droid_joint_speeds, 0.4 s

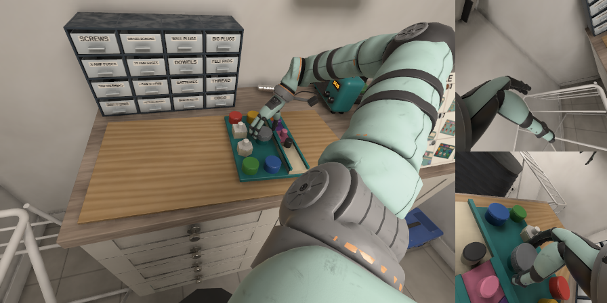R joints 37 115 -72 85 -40 80 42, 296 -560 68, 0 0 -100, 34 94 0, 66, tips 13 0 104, 20 79 105, 6 78 105. L joints 114 75 -68 105 125 -108 91, 481 201 369, 0 0 -100, -100 0 0, 81, tips 13 10 103, 18 -89 104, 3 -90 105. Torso joints 272. Base. Head -52 42. Camera 94 -67 491, 39 -58 -71, -78 -62 7

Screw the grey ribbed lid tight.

[0.03, 0.11, 0.07, 0.04, -0.05, 0.11, 0.04, 0.18, 0.000, 0.000, 0.000, 0.000, 0.000, 0.000, 0.000, 0.000, 0.000, 0.00, 0.00, 0.00, 0.00, 0.00, 0.00, 0.00, 0.00, 0.000, 0.000, 0.000, 0.000, 0.000, 0.000, 0.000, 0.000, 0.000, 0.000, 0.000, 0.000, 0.000, 0.00, 0.00]
